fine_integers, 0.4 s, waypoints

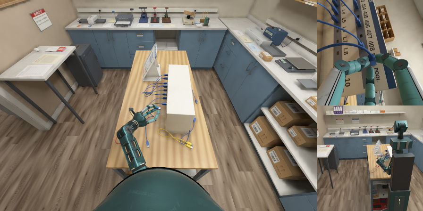R 586 21 176, 64 -77 2, -53 -42 74, 15, tips 0 -8 152, 16 10 155, -17 10 152. Base. Head 0 50. Camera 107 0 787, 64 0 -77, 0 -100 0
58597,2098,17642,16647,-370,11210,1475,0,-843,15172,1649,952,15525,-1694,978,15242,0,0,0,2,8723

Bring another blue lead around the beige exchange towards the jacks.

58591,2119,7910,16649,-376,11220,42,0,-339,14954,544,265,15018,-1684,976,15246,-2,0,-1,8,8723
